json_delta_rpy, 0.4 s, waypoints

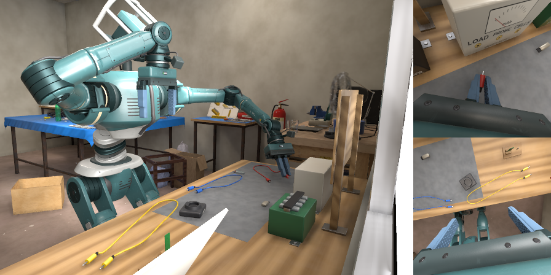R 363 -205 304, 0 0 -100, 0 -100 0, 110. L 599 273 47, 45 -36 -82, -62 -78 0, 11. Base. Camera 904 -834 375, -51 84 -17, 85 52 2

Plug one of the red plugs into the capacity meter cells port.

{"right": {"position": {"x": -0.1, "y": -0.2, "z": -0.2}}, "left": {"position": {"x": 27.2, "y": -103.3, "z": 0.7}, "rotation": {"roll": -0.1, "pitch": 0.1, "yaw": 26.4}, "grip": 0.00}, "base": {"forward": -0.3, "left": -0.1, "turn_left": 0.0}}
